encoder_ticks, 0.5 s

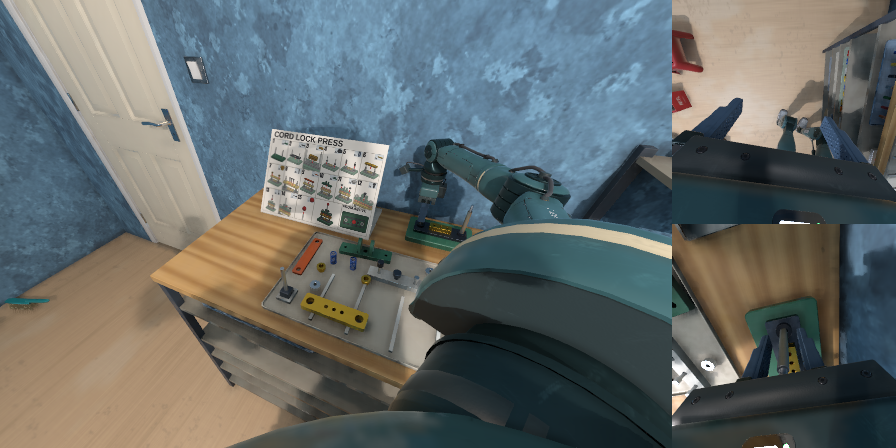R joints 47 73 -45 47 79 -85 -57, 381 -691 897, 0 0 -100, 44 -90 0, 36. L joints 97 75 -79 129 94 -99 63, 365 301 1076, 17 3 -98, 17 -99 0, 110. Torso joints 417. Base. Head -42 38. Camera 93 -58 1358, 58 -53 -62, -67 -74 0
2588,2883,1539,2581,2951,1076,1404,36,3157,2900,1152,3512,3119,924,2770,110,417,0,0,2048,1570,2482

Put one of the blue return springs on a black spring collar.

2671,2864,1466,2569,2950,1064,1422,36,3160,2899,1155,3510,3123,920,2770,110,415,0,0,2048,1571,2482
